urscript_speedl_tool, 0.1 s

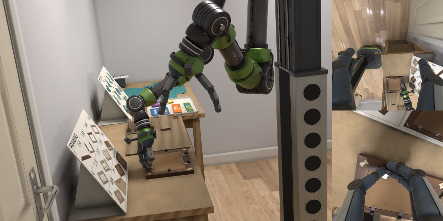R -147 666 1556, -5 100 0, -46 -2 89, 3, tips 0 -11 145, 12 6 145, -12 11 147. L 29 310 1071, -2 100 -2, -100 -2 8, 126, tips 0 75 145, 12 -74 147, -12 -74 147. Base. Camera 1502, -3 28 96, 99 11 0

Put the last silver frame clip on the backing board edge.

speedl(in_tool([0.000, 0.000, 0.000, 0.00, 0.00, 0.00]), a=5) # right
rq_move(247) # right
set_thumb([0.000, -0.017, 0.002]) # right
set_index([0.000, 0.011, 0.000]) # right
set_middle([0.000, 0.025, 0.005]) # right
speedl(in_tool([0.000, 0.000, 0.000, 0.00, 0.00, 0.00]), a=5) # left
rq_move(0) # left
set_thumb([0.000, 0.000, 0.000]) # left
set_index([0.000, 0.000, 0.000]) # left
set_middle([0.000, 0.000, 0.000]) # left
set_base([0.000, 0.000, 0.00])
